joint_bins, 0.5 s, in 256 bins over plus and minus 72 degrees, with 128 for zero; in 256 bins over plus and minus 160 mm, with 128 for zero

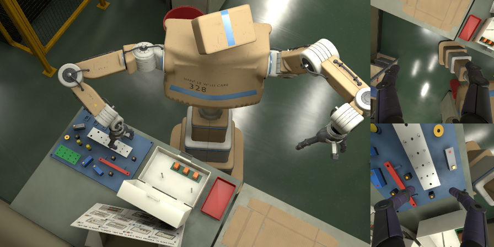R joints 98 73 -126 128 -65 -15 8, 235 -403 100, 0 1 -100, -68 74 1, 67, tips 0 -42 146, 0 42 146. L joints 155 3 143 69 84 77 -42, 378 372 517, 0 0 -100, 0 -100 0, 126, tips 0 75 146, 0 -74 147. Torso joints 649. Base. Camera 882 -37 1718, -43 -5 -90, -8 100 -1

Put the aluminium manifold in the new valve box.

121 151 128 108 137 131 50 137 128 128 128 128 128 128 127 128 128 128 128 128 128 255 128 128 128 128 128 128 129 128 128 128
